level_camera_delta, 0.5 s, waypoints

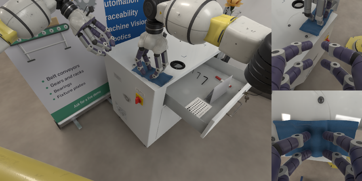R 88 518 671, 0 100 -1, 76 -1 -65, 32, tips 29 -29 235, 29 29 235, -29 29 235, -29 -29 235. L -167 416 758, 68 71 -19, -28 0 -96, 22, tips 30 24 234, 29 -24 235, -29 -24 235, -29 24 235. Camera 1397, 0 71 70, 100 0 0

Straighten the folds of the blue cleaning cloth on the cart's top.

R500505500501500500490t500505500i500494500m500495500r500505500 L500500500500500500501t500500500i500500500m500499500r500500500
